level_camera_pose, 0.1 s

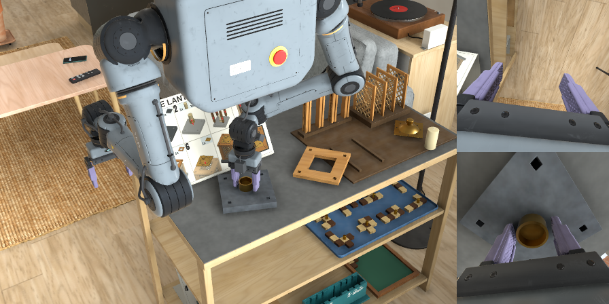R -1 1102 1347, 0 100 0, 91 0 -41, 59. L -389 957 1230, 0 100 0, -88 0 -48, 94. Base. Camera 1966, -3 59 81, 100 5 0
R500776587500600500591500459059 L403739558500600500412500452094 B500500500

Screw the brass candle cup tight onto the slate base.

R500776587500600500591500458056
